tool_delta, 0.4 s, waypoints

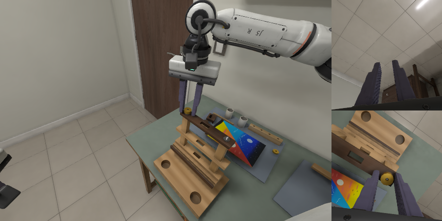R 76 293 356, 0 100 1, -90 0 43, 32. L -397 366 107, -43 90 13, -3 13 -99, 24. Base. Head -20 40. Camera 1378, 0 64 77, 100 0 0

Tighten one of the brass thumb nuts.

R500500500499500398468 L500501500500500500500 B500500500 E501500
